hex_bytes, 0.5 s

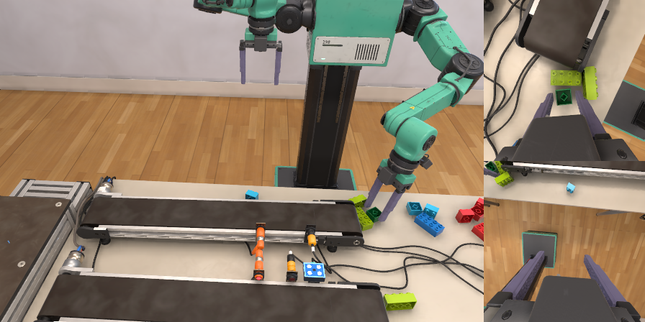R 48 478 943, 0 100 0, -100 0 7, 80. L 351 720 675, -23 97 -11, -44 0 90, 44. Camera 752, 0 63 77, 100 0 0

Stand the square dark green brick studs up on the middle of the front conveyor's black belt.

8008008008008008000007D57FF8738027FC7F671B
